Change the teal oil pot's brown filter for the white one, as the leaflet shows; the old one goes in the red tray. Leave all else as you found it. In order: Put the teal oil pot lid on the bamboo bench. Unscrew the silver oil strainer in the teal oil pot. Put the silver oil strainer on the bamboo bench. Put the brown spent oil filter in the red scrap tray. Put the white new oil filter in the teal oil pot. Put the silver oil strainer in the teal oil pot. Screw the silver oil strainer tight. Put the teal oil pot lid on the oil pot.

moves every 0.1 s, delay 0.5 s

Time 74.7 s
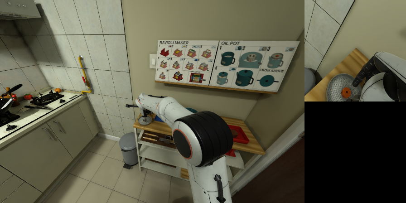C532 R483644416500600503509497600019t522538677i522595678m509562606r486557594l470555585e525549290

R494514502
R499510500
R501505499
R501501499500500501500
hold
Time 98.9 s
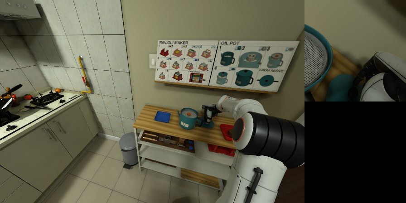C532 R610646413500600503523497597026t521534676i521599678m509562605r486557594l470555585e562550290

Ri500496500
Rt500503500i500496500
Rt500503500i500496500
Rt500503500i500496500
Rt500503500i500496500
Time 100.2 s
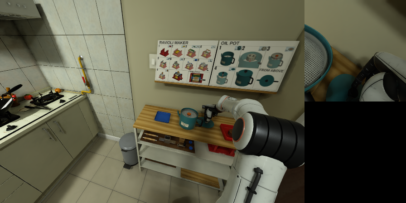C532 R610646413500600503523497597012t521541677i522587679m509562605r486557594l470555585e562550290

Rr500500496
Rm500500496r500501496l500501497
Rm500500496r500501496l500501497
R500496499
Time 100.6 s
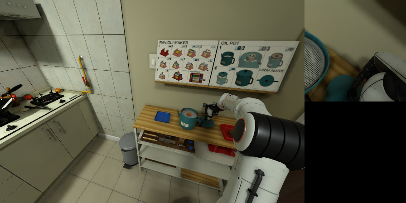C532 R610641412500600503523497597008t522544676i522586677m509561600r486557590l470556581e562549289

R501483498m500500496r499501496l500501497
R502468496499499500500
R502456492m500501497r499501497l500501498
R501451487498499501500
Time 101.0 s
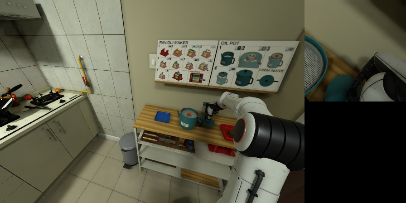C532 R610640413500600503523497597008t521545676i522586678m509562595r486557585l470557576e562549289

R495454484498499501500m500502498r500502499l500501499
R487462484498499501500
R476472486498499501500
R467481489498499501500r499502499
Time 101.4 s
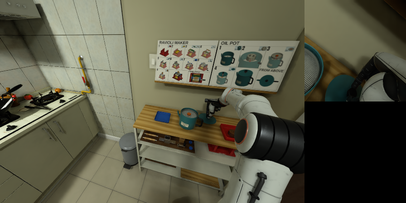C532 R611628411500600502522498597008t521545676i522586678m509562591r486558581l469558573e561547286

R457490495497498501500
R450496502497498501500
R446503508497499501500
R448507512498499501500
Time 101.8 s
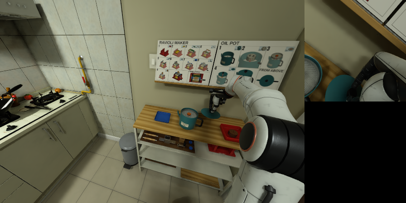C532 R608613405499600501521500598009t521545676i522586678m509564589r486560580l469559572e558544281

R456509512
R466508509499499501500
R481504504
hold
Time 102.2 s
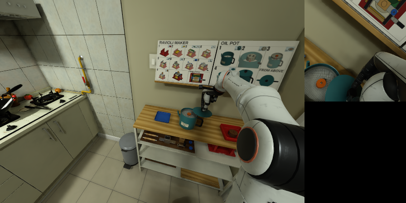C532 R588609404498600497519503598009t521545676i522586678m509564589r485561579l469559572e552542275

R500499499
hold
hold
R501500499
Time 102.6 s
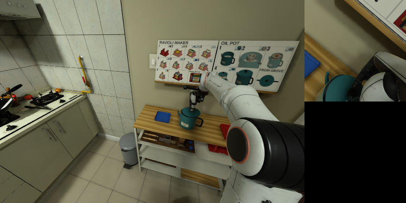C532 R570613409498600495518505598009t521545676i522586678m509564589r485561579l469559572e548542277

R502501499
R501503498
R500504498
R500505498
R501505499t502512497i502490497
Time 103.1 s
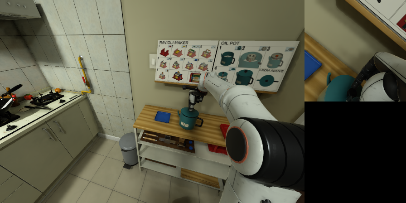C532 R570613409497600495518505598009t521545676i522586678m509564589r485561579l469559572e548542278

R501505499t501504499i501497499
Rt499500500i500501500
Rt499499500i499502500
Rt499499500i499502500
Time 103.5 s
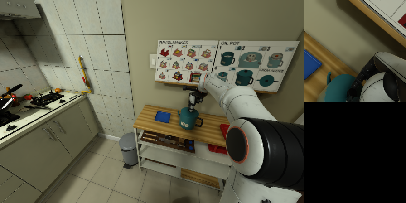C532 R570615409497600496518505598009t521544677i522585678m509564589r485561579l469559572e548542277

Rt500498500i499502500
Rt500495500i499506500m500499502r500499502l500499502
Rt500490499i499511500m500501505r500500505l500500504
Rt501493499m500500507r500498505l501497507
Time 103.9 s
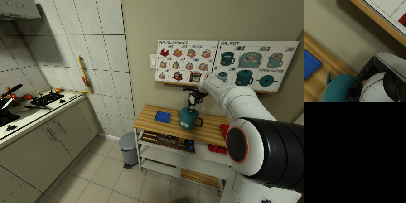C532 R570616409497600496518505598012t521542677i522587678m509564589r485561579l469559572e548542278

Rt500497500m500496508r500497509l501499504
Ri500501500m499498509l501497507
Rr500501505
Rm499502505r500500503l501498504
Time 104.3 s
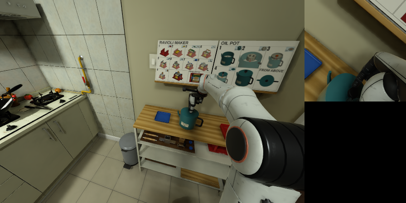C532 R570616409497600495518505598018t521538677i521591678m509563590r485560581l468559573e548542278

Rm500500503r500500503l501500502
Rm500500503r500499502
hold
hold
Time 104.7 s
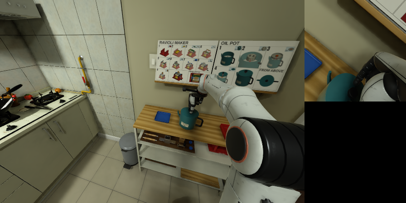C532 R570616409497600495518505598026t521533677i521599678m509561599r486557589l469557579e548542278

R499487495501500500500r500500501
R496475489502500500500t500497500i500503500
R493472476503500499500t500492500i500508500
R490480464502500499500t500486500i500513500
R488483454503500499500t500485500i500515500
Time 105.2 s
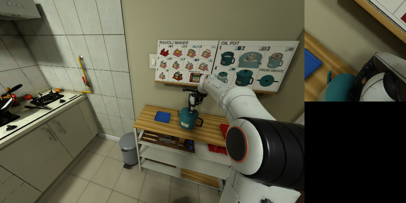C532 R570616409497600495518505598026t521533677i521599678m509561605r486558593l470555584e548542278

R488485450503500499500i500510500
R489487455502500499500
R491490464
R495494479499500500500
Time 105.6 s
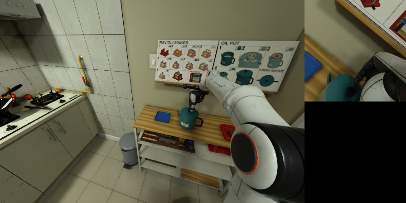C532 R568608402498600499518502598033t521529677i521605678m509562605r486557594l470556584e545539265

hold
hold
hold
hold
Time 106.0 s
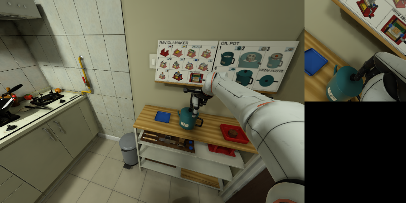C532 R563602383500600504519496598052t521516677i521617678m509562605r486557594l470556584e540538244

hold
hold
hold
hold
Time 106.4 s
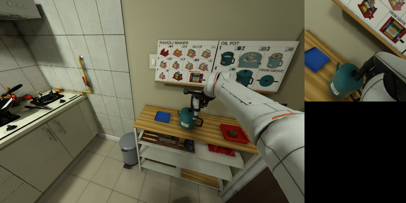C532 R562601380500600503519497598052t521516677i521617678m509562605r486557594l470556584e540538242

hold
hold
hold
hold
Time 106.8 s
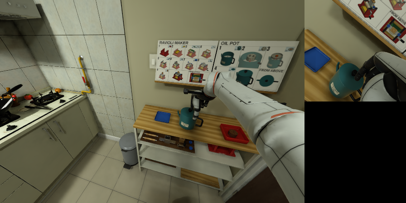C532 R563601380500600503519497598052t521516677i521617678m509562605r486557594l470556584e540538243

hold
hold
hold
hold
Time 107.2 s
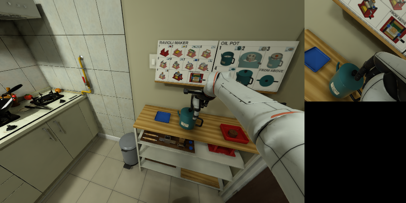C532 R563601380500600503519497598052t521516677i521617678m509562605r486557594l470556584e540538243

done
